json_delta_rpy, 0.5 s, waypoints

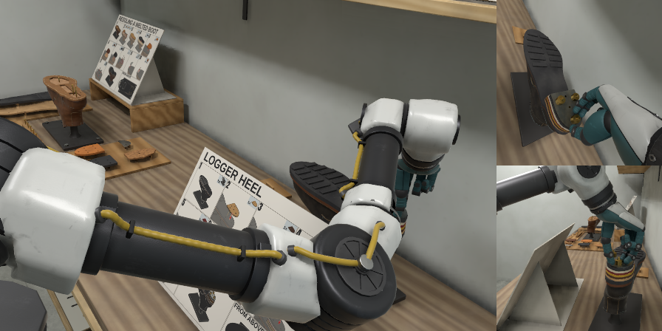R 472 -636 236, -1 -1 -100, 98 -21 -1, 21, tips 15 28 124, 23 65 125, 6 64 125, -9 40 64, -21 39 58. Base. Camera -270 -427 658, 89 9 -44, 12 -99 4

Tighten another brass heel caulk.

{"arm": {"position": {"x": 1.6, "y": -1.7, "z": -0.1}, "rotation": {"roll": 0.3, "pitch": -0.5, "yaw": 36.3}, "thumb": {"thumb_x": -0.2, "thumb_y": 0.0, "thumb_z": 0.0}, "index": {"index_x": 0.1, "index_y": -0.7, "index_z": 0.0}, "middle": {"middle_x": 0.1, "middle_y": 0.1, "middle_z": 0.0}, "ring": {"ring_x": -1.0, "ring_y": 0.0, "ring_z": 2.0}, "little": {"little_x": 0.5, "little_y": 0.0, "little_z": 1.1}}}
